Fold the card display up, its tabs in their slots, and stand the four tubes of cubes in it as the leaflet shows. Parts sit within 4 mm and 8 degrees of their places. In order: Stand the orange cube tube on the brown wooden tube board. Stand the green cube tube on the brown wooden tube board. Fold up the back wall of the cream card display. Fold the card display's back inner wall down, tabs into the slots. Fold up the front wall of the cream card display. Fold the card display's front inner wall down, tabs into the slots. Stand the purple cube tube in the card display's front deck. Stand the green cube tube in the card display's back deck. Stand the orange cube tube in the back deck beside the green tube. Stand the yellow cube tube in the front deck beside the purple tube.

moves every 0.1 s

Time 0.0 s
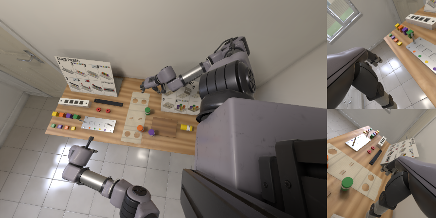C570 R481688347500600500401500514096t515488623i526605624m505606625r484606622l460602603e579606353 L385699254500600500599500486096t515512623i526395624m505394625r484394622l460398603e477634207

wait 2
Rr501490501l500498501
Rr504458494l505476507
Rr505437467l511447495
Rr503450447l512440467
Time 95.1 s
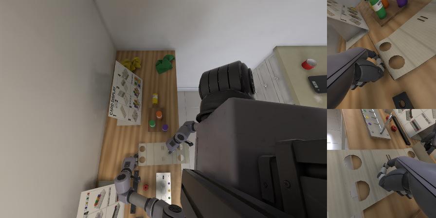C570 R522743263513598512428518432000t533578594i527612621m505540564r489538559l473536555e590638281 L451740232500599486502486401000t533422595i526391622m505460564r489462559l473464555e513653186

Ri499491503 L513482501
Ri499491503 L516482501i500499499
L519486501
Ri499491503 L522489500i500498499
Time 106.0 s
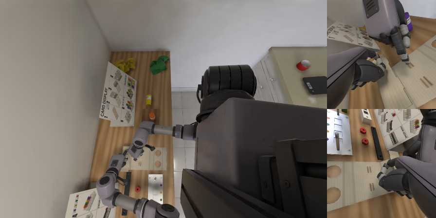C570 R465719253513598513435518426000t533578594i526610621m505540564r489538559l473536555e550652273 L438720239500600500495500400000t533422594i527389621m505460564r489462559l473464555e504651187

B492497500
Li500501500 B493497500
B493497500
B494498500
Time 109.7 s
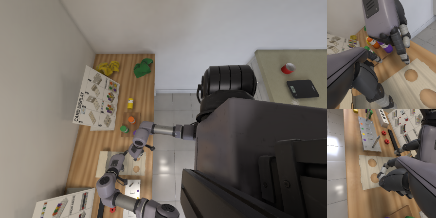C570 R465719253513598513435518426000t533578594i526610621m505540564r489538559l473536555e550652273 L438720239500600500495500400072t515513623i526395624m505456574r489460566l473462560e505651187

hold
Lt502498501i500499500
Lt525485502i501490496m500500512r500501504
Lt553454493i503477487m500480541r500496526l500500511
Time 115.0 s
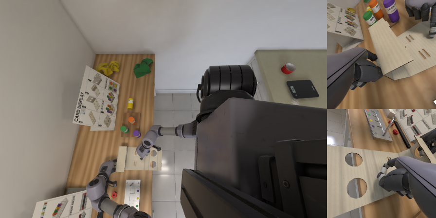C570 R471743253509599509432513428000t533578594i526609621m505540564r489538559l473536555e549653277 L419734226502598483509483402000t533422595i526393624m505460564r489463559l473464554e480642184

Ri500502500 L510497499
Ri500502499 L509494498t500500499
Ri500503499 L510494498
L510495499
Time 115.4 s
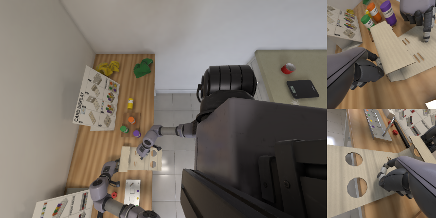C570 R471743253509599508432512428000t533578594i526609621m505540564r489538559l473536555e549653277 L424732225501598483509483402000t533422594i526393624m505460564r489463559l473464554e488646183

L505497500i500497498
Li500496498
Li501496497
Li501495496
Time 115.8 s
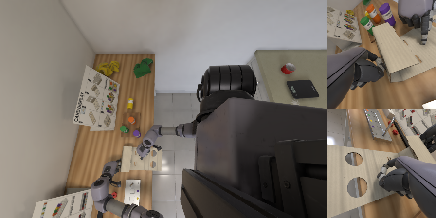C570 R471743253509599508432512428000t533578594i526610622m505540564r489538559l473536555e550653277 L425732225501598483509483402000t533422594i526394624m505460564r489463559l473464554e490647183

Ri500503499
Li501496496
L500499498i500497496
Li500499497
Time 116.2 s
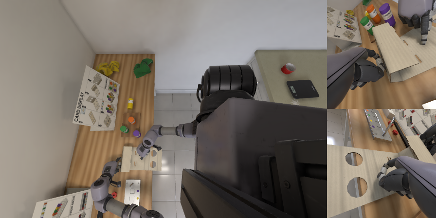C570 R471743253509599508432512428000t533578594i526610621m505540564r489538559l473536555e550653277 L425732225501598483509483402000t533422594i527389620m505460564r489463559l473464554e490647183

Ri500503499
Li500499499
Li500499500
Ri500504499 Li500500501
L499499500503502500500
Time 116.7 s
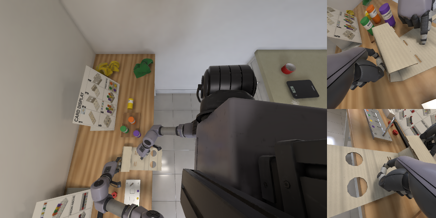C570 R471743253509599508432512428000t533578594i526610622m505540564r489538559l473536555e550653277 L425732225501599483509483402000t533422594i527389618m505460564r489463559l473464554e490647183

L498498500507504500500i500500502
Ri500503498 L497497499509505500500i500500501
L497497499509505501500i500501501
Ri500504498 L501492500506503501500i500501501
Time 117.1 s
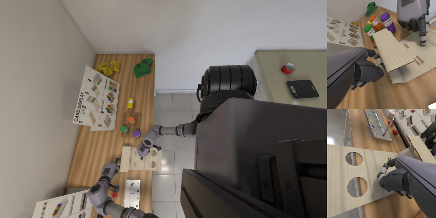C570 R471743253509599508432512428000t533578594i526610621m505540564r489538559l473536555e550653277 L424730226500600495502495400000t533422594i527389620m505460564r489463559l473464554e488646181

Ri500503499 L507487500i500503502
R501506499 L512490499t500500501i500501501
L515499498i500500501
L514504499i500500501
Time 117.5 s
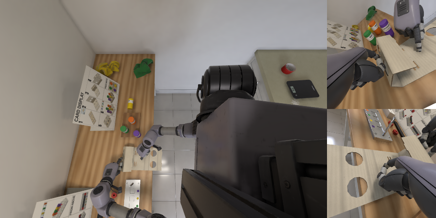C570 R471743253509599509432512428000t533578594i526610621m505540564r489538559l473536555e550653277 L429727226500600496502496400000t533422595i526390621m505460564r489463559l473464554e495649180

L512506499
L510505499i500501500
L510505499
L509505499i500500499
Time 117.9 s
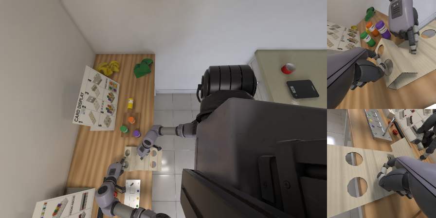C570 R471743253509599509432512428000t533578594i526610621m505540564r489538559l473536555e550653277 L433729226500600497502497400000t533422595i527389621m505460564r489463559l473464554e499651180

L506504499i500501500
L504503500
L501502500
Li500501501
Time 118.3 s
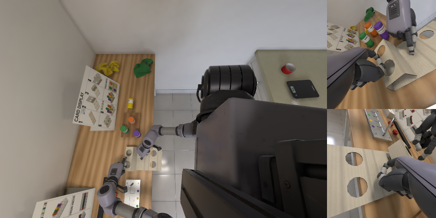C570 R471743253509599509432512428000t533578594i526610621m505540564r489538559l473536555e550653277 L435730226500600497502497400000t533422595i526390621m505460564r489463559l473464554e501651180

hold
hold
L499502499
L499503499
Ri500502500 L499503499
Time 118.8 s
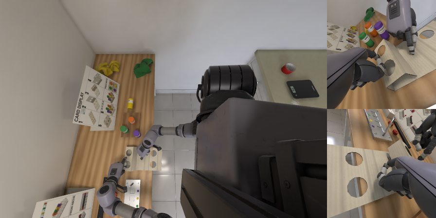C570 R471743253509599509432512428000t533578594i526610621m505540564r489538559l473536555e550653277 L435730226500600497502497400000t533422595i526390621m505460564r489463559l473464554e500651180

L499504499
L499504499499500500500
Ri500503499
Ri501504498
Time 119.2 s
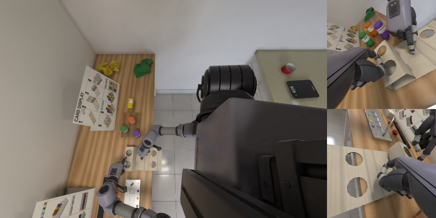C570 R471743253509599508432512428000t533578594i526610622m505540564r489538559l473536555e550653277 L434730226500600498502498400000t533422595i526390621m505460564r489463559l473464554e500651180

hold
R501506499
R497499500501500500500i500503499
R491490502498500503500 L500502498
R483489503494500507500i500499500 L500501499
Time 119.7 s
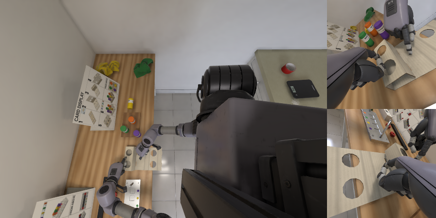C570 R468741254505600505432507427000t533578594i527613620m505540564r489538559l473536555e550653278 L434730226500600497502497400000t533422595i527388621m505460564r489463559l473464554e500651180

R479496503490500509500i500497501 L499501500i500503501
R483506502491500509500
R490511501493500507500 Li500504501
R497511500496500504500 L501503499
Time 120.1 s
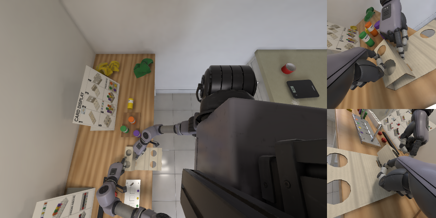C570 R462743254494600492432490427000t533578594i526610621m505540564r489538559l473536555e545654281 L434730226500600497502497400000t533422595i527389621m505460564r489463559l473464554e499651180

R498507501 L501504499
R499504500 L501505498
R500503500 L502506497
R500502500 L502506498i500504502
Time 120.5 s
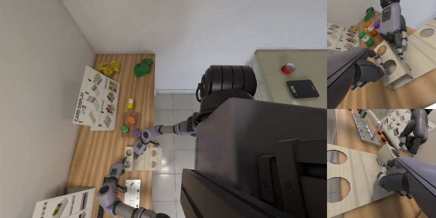C570 R461745254493599492432490427000t533578594i526610621m505540564r489538559l473536555e543654281 L434731226500600498502498400000t533422595i527388620m505460564r489463559l473464554e499651180

Li499505502
Li499506502
hold
Li499506502
R499501499l500500499 L501504498i499507503
R499502499 L501505497
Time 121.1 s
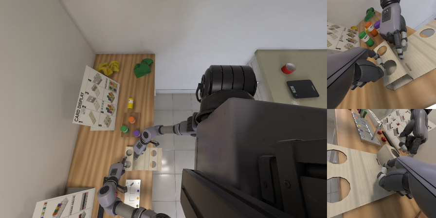C570 R461745254493599492432490427000t533578594i526610621m505540564r489538559l473536554e543654281 L434731226500600498502498400000t533422595i527388621m505460564r489463559l473464554e499651179

R498502500 L502506497
L502508497i499508503
R499501500l500500501 L503509496
L503510496i499509503
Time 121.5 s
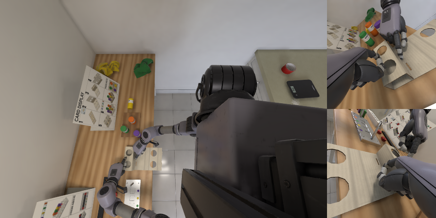C570 R460746254493599492432489427000t533578594i526610621m505540564r489538559l473536553e542654281 L434732226500600499502499400000t533422595i527387620m505460564r489463559l473464554e499651179

L504510496
Rl500501501 L504510496i499511504
Li499512504
Li499513504
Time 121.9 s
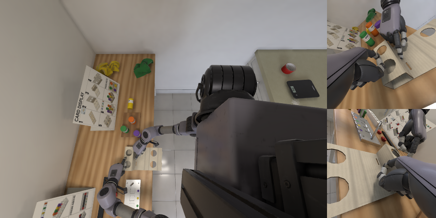C570 R460746254493599492432489427000t533578594i526610621m505540564r489538559l473536554e542654281 L434732225500600501503501400000t533422595i527386620m505460564r489463559l473464554e499651179

Li499514504
Li498515505
Rl500500501 Li499514505
L504507497
L505504499i498516505
L504503499i498517505
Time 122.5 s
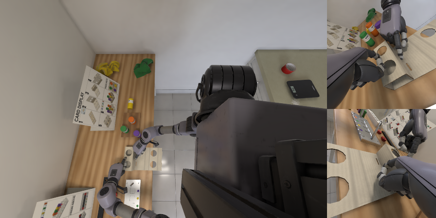C570 R460746254493599492432489427000t533578594i526610621m505540564r489538559l473536555e542654281 L434732226500600500503500400000t533422595i527389621m505460564r489463559l473464554e499651179

L503503499
hold
hold
hold
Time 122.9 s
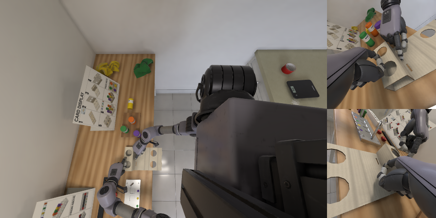C570 R460746254493599492432489427000t533578594i526610621m505540564r489538559l473536555e542654281 L434731226500600499503499400000t533422595i526392622m505460564r489463559l473464554e499651179

R503500498500508500500
R505500495500514500500 L503504497i499511503
R505501495500510499500l500500499 Li499510503
R501501498 L502505498i499509503
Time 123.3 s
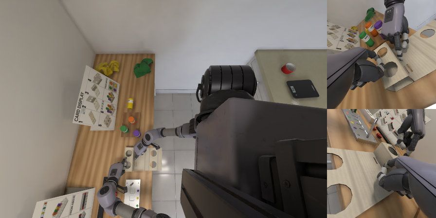C570 R461746253492599493423490437000t533578594i526610621m505540564r489538559l473536555e545654278 L434731226500600499502499400000t533422595i526394623m505460564r489463559l473464554e500651179

R498500500500501500500 Li499508502
R498500500 L502506498i499507502
Li499506502
Li499505502
hold
Ri500502499 Li500503501
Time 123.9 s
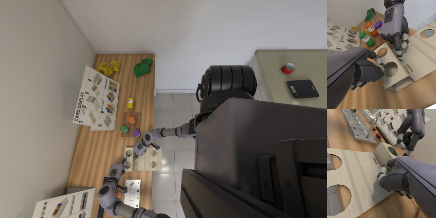C570 R461746252492599493423489437000t533578594i526608622m505540564r489538559l473536554e545654278 L434731226500600499502499400000t533422595i526394623m505460564r489463559l473464554e500651179

Ri500503499 Li500503500
R497500501 L499506499i500502500
R496500501 L496507499i500503501
R495499501i500504498 L492507499i500502501
R498498500 L492506500i500502501
